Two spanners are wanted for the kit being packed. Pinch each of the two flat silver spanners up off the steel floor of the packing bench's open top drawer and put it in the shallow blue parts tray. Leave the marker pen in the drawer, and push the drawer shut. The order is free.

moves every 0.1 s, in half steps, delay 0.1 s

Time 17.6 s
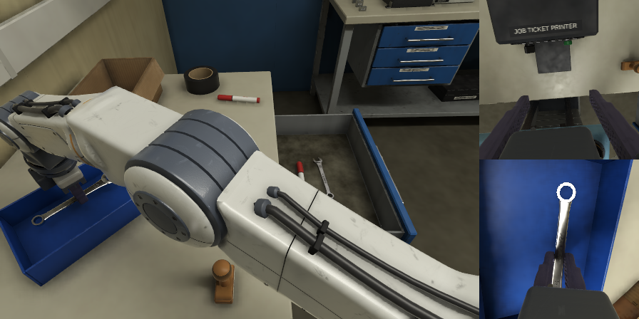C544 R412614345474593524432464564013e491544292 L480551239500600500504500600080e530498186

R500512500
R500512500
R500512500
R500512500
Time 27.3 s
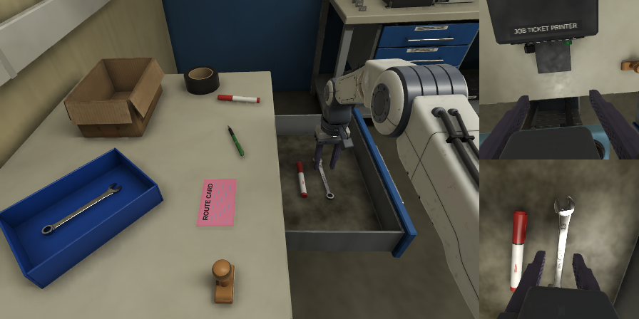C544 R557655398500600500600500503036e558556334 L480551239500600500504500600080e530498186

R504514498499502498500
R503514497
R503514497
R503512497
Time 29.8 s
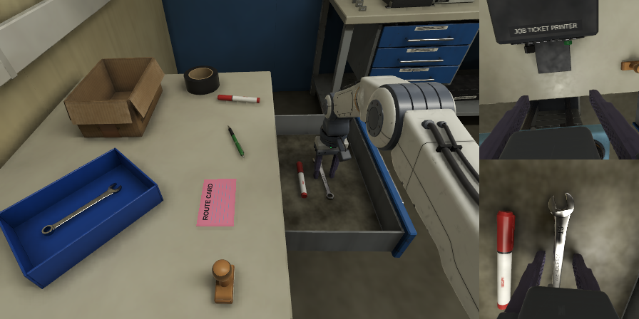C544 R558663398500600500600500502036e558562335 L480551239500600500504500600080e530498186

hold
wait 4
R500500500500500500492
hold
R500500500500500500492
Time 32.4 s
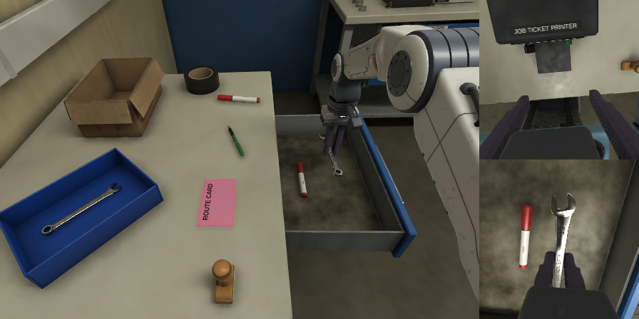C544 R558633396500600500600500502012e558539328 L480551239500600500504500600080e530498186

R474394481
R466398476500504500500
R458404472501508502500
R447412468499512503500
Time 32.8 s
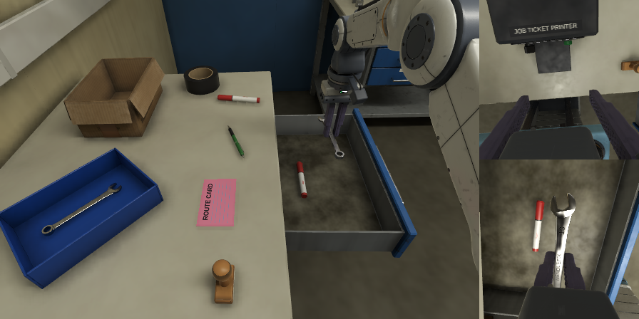C544 R554617394500600500600500502012e556530324 L480551239500600500504500600080e530498186

R439418465500516504500
R427426462500518504500
R420432460502520504500
R415440458502522504500
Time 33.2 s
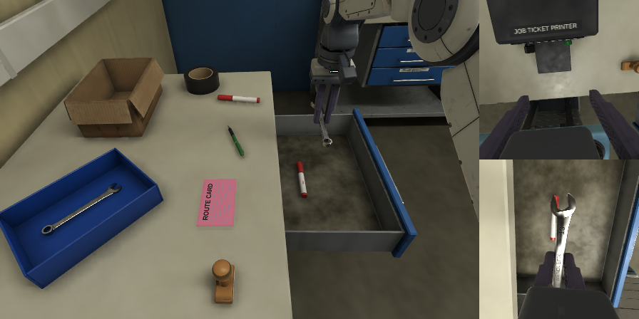C544 R544602388498600501600502493012e552520317 L480551239500600500504500600080e530498186

R411448455502522506500
R408456452501520506500
R405462451501518506500
R403468452500518504500
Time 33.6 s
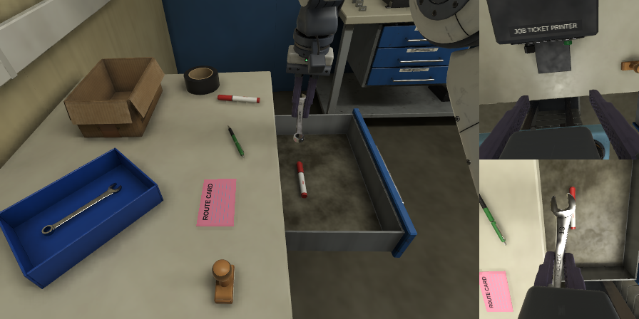C544 R529593381496600503598504481012e546513309 L480551239500600500504500600080e530498186

R403474452502518504500
R403478452502518504500
R403482450502518504500
R401482451502516504500
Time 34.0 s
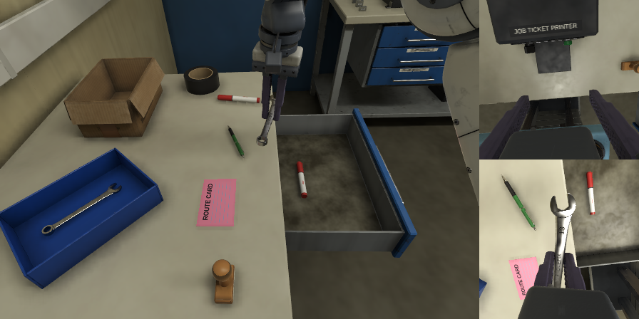C544 R510588371494600504595507469012e539508301 L480551239500600500504500600080e530498186

R399486452500516504500
R399492452500516504500
R401494451501516506500
R401498451502516506500
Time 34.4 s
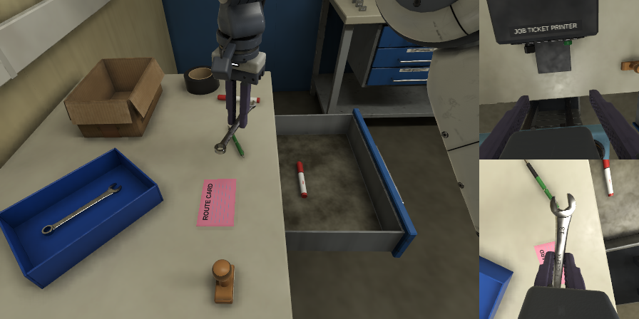C544 R492586363492600505591509460012e532508297 L480551239500600500504500600080e530498186

R402500453502516504500
R401504455502516504500
R399506458502516504500
R398506459502516506500
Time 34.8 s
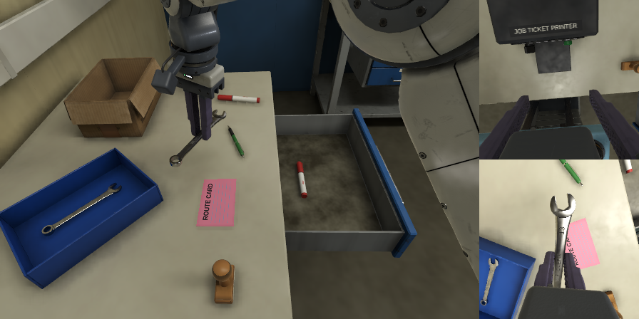C544 R475586356491599507586511451012e524509294 L480551239500600500504500600080e530498186

R398506459502516506500
R399510456502516504500
R399514456502516504500
R400518454500516504500
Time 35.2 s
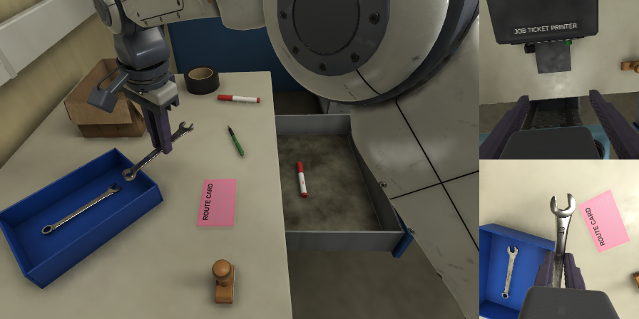C544 R457587349489599509581514443012e515514292 L480551239500600500504500600080e530498186

R401522455501516506500
R401528455501516506500
R401534457502514504500
R402540459501510502500
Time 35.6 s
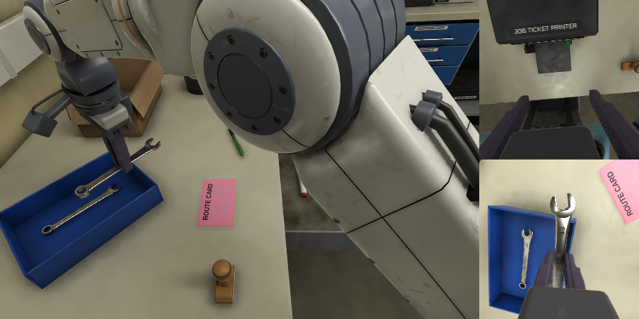C544 R440592341488599511575516435012e505522291 L480551239500600500504500600080e530498186

R407542461501508502500
R421546468
R438548477
R460542487
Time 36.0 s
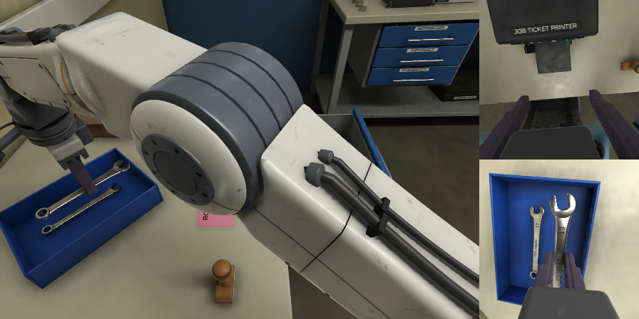C544 R425599335488599512571517432012e495535290 L480551239500600500504500600080e530498186

R476532491
R490518496
hold
hold
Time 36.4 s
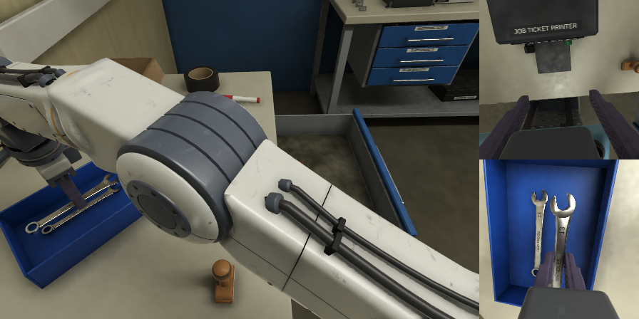C544 R421604334487599512571517432012e492539290 L480551239500600500504500600080e530498186

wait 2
R501504502
R501508502
R501512502
R500512500
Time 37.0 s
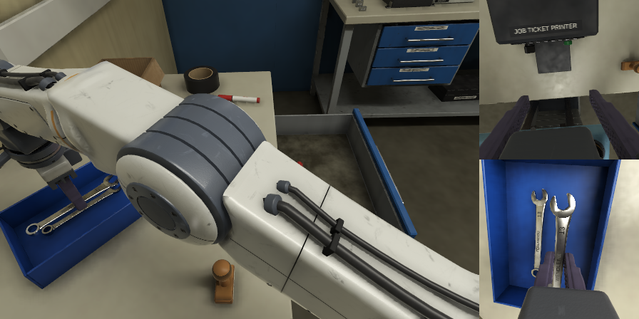C544 R420606334488599512572517432012e492540290 L480551239500600500504500600080e530498186

R500510500
R500512500
R500512500
R503514501
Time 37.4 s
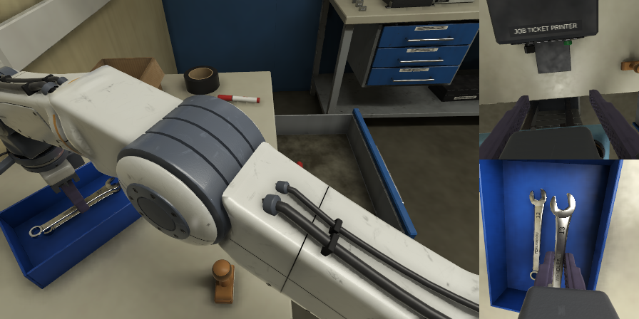C544 R420608334487599512571517432012e492540290 L480551239500600500504500600080e530498186

R501512502
R500510500
R500510500
R499512498
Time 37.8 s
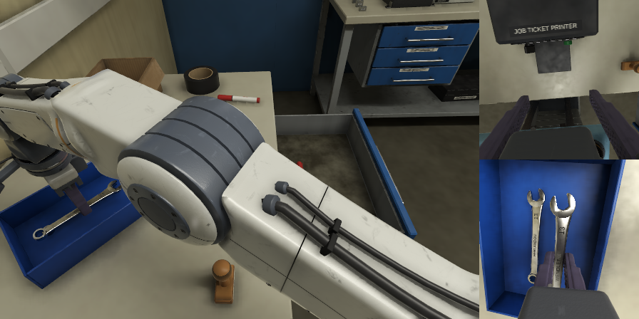C544 R421610334487599512571517432012e492540290 L480551239500600500504500600080e530498186

R500512500
R499512498
R500512500
R500512500
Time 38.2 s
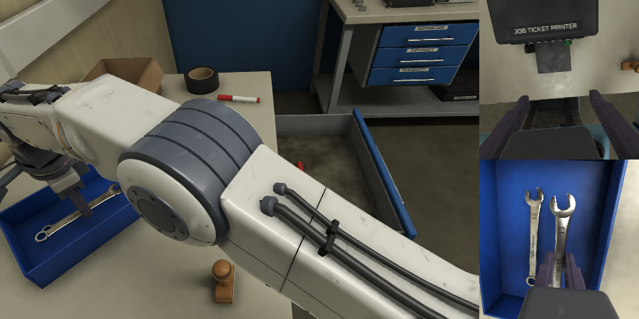C544 R420612334487599512571517432012e492541290 L480551239500600500504500600080e530498186

R500512500
R500512500
R500512500
R500512500
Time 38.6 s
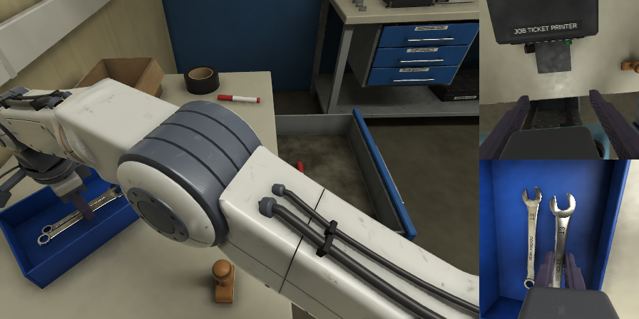C544 R420614334487599512571517432012e492541290 L480551239500600500504500600080e530498186

R502512499
R502514499
R502512499
R500512500
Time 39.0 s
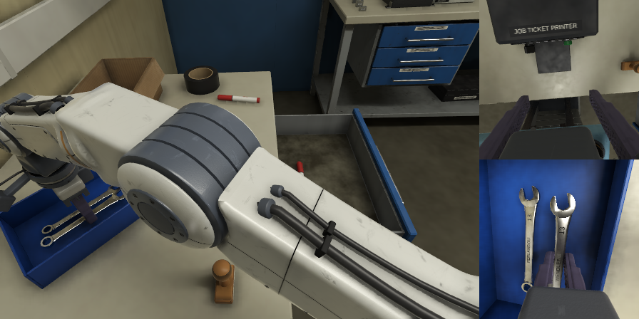C544 R421617334487599512571517432012e491542291 L480551239500600500504500600080e530498186

R500512500
R500512500
R500510500
R500506500
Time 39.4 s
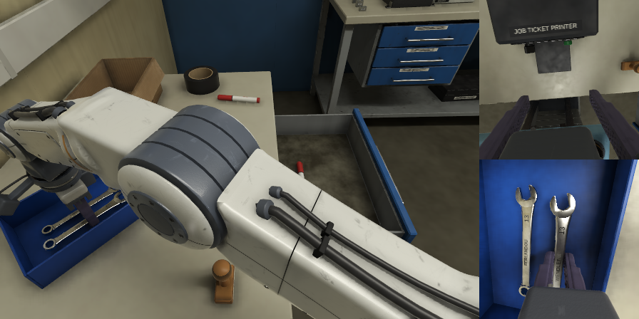C544 R421619334487599512571517432012e491542291 L480551239500600500504500600080e530498186

R500504500
R500502500
R500504500
hold
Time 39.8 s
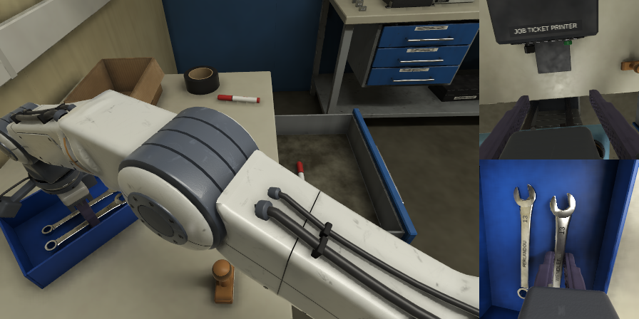C544 R421620334487599512571517432012e491543291 L480551239500600500504500600080e530498186

R500504500
R500504500
hold
R500504500
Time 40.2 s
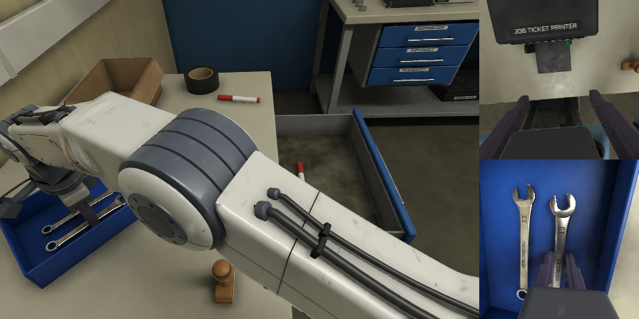C544 R421621334487599512571517432012e491543291 L480551239500600500504500600080e530498186

hold
R500502500
R500502500
R500504500
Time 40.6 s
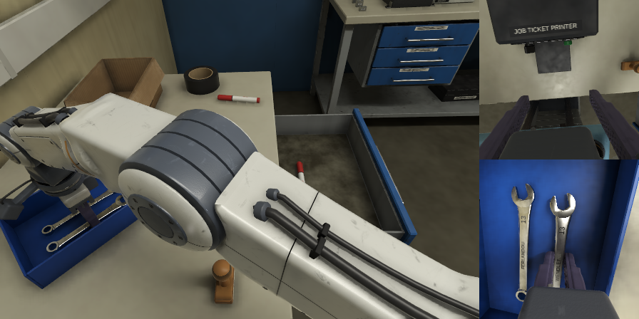C544 R421621334487599512571517432012e491543291 L480551239500600500504500600080e530498186

R500504500
R502504499
R502504499
R500500500
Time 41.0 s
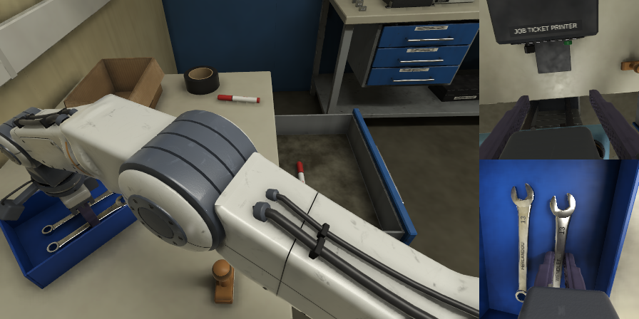C544 R420622334487598512571517432012e491543291 L480551239500600500504500600080e530498186

hold
hold
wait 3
R500498500
R500496500502500499514
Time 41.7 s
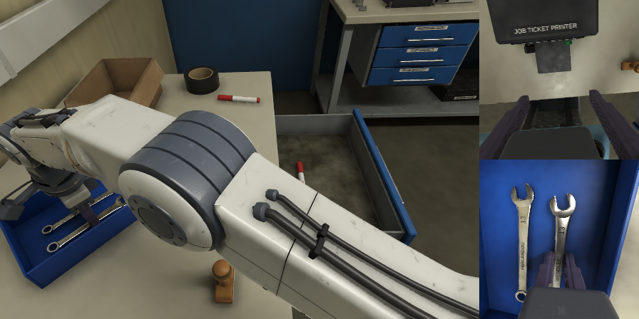C544 R420622334487599512571517432012e491544291 L480551239500600500504500600080e530498186

R500496500502500499507
R500494500500500500512
R500496500
hold
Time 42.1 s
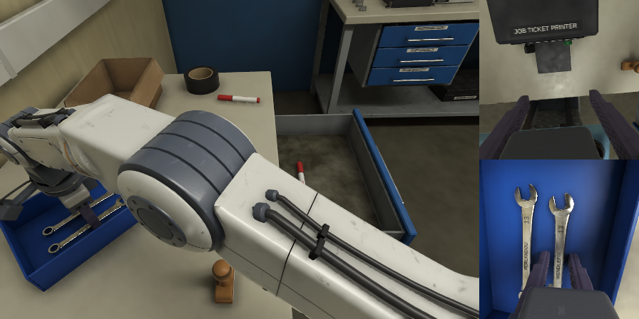C544 R421621334488599512572517432027e491543291 L480551239500600500504500600080e530498186

R500496500
hold
hold
hold
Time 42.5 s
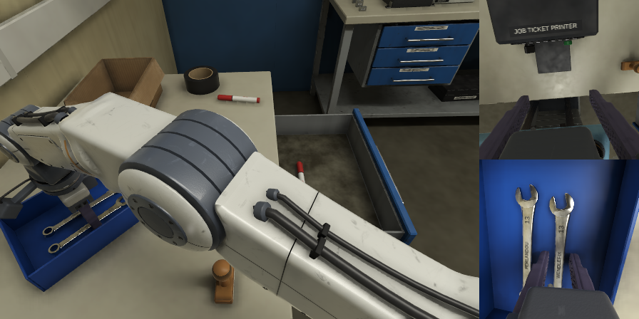C544 R421621334488599512571517432027e491543291 L480551239500600500504500600080e530498186

R502488499
R504474498
R508450499
R516428497
R533412501500498500500
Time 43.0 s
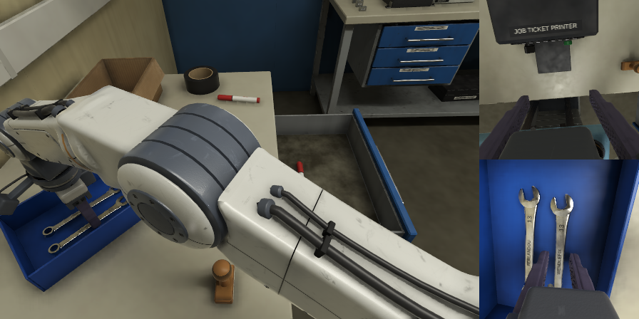C544 R421617334488599512571517432027e492541290 L480551239500600500504500600080e530498186

R552402504500496500500
R575408512502488499500
R590418516502480499500
R600434520503470497500
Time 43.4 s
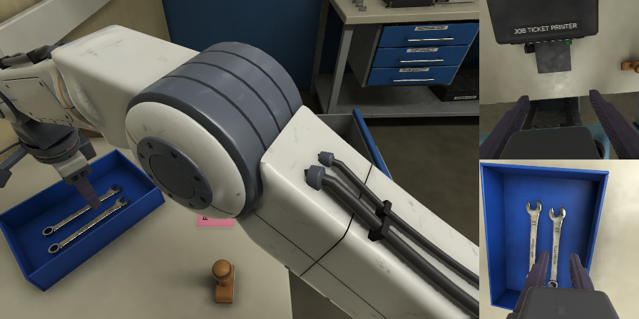C544 R429601334487598512573518434027e499528289 L480551239500600500504500600080e530498186

R603444523503464497500
R604454525503462497500
R603462528503460497500
R604470530503460497500
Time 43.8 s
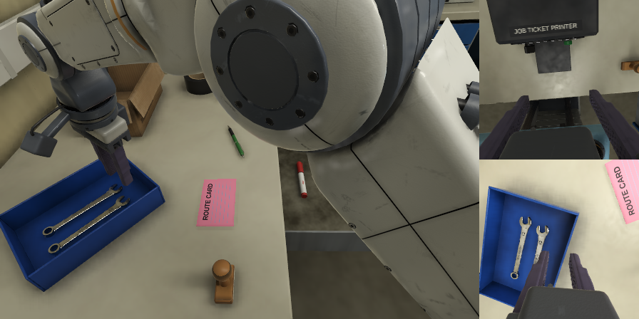C544 R448590339486598511586518453027e515510287 L480551239500600500504500600080e530498186

R604474530505460496500
R609478532505462496500
R612480533503462497500
R617484535503460497500
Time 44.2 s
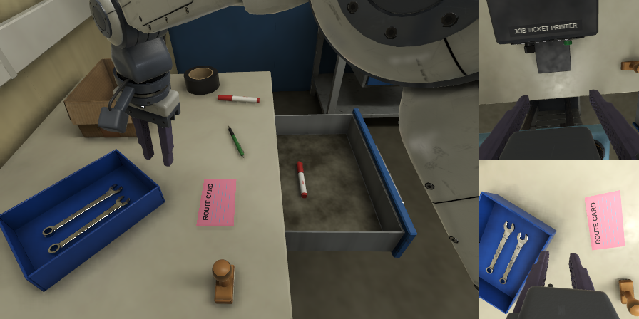C544 R464586343485598510594517472027e524505286 L480551239500600500504500600080e530498186

R620486536503460497500
R620490538505460496500
R621492540504462494500
R621494540502462495500
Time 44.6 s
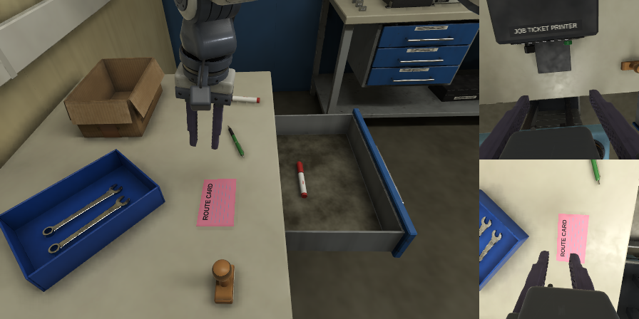C544 R485583349484598509599516495027e535500286 L480551239500600500504500600080e530498186

R624494541503464497500
R624498541503464497500
R624502541503464497500
R623506539503464497500
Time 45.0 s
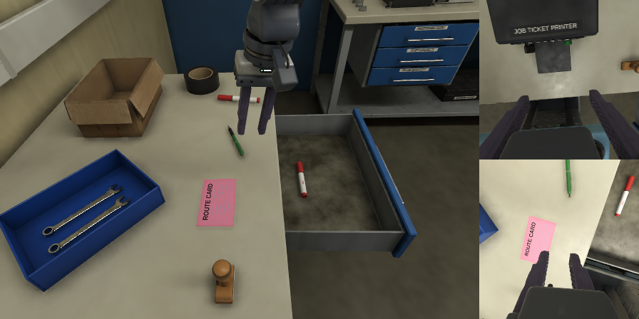C544 R508582357484599507597514520027e545498287 L480551238500600500504500600080e530498186

R625510538505464496500
R623510539505464496500
R623512539505464496500
R621514540503464497500
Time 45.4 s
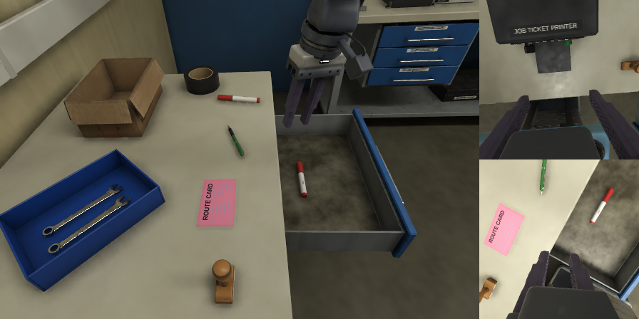C544 R527584362485599506592512538027e551499290 L480551238500600500504500600080e530498186

R621516540503462497500
R621520540503462497500
R620522538505462496500
R618524537505462496500
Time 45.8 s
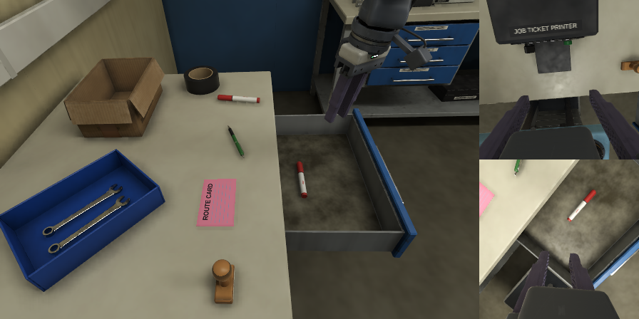C544 R551587370485599504580510560027e560503298 L480551239500600500504500600080e530498186

R616528537505460496500
R612532539505460496500
R606536540505460496500
R601540537503460497500
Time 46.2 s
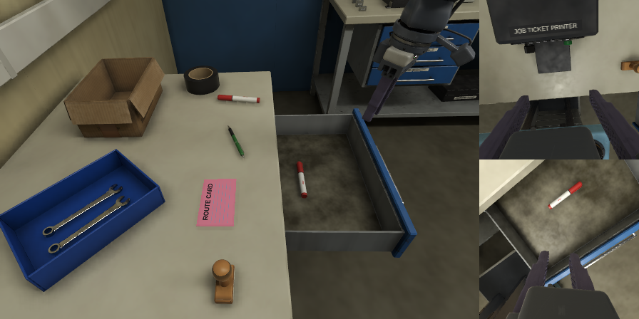C544 R569591375486599503566507575027e566508304 L480551239500600500504500600080e530498186

R596544535503462497500
R592548532503462497500
R587548530506462498500
R580554529506460498500
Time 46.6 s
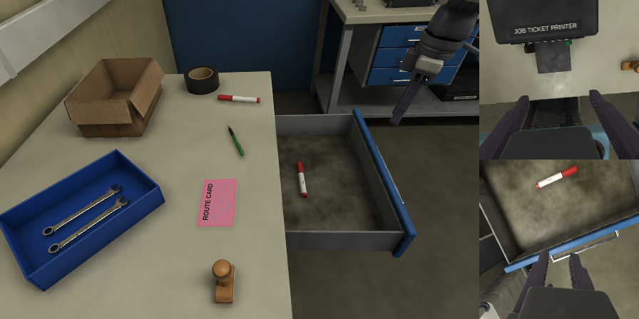C544 R587600382487599501544505590027e577520314 L480551239500600500504500600080e530498186

R575560529505460496500
R570570527505460496500
R565580525505462496500
R561594522506466498500
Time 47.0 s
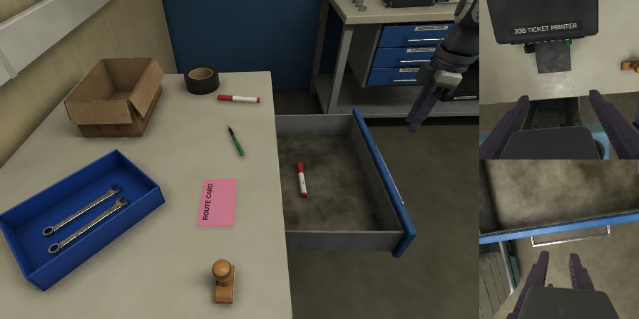C544 R600610386488599501522502598027e584531320 L480551239500600500504500600080e530498186

R554608520504470498500
R544618516504478498500
R530624513501486497500
R515624509
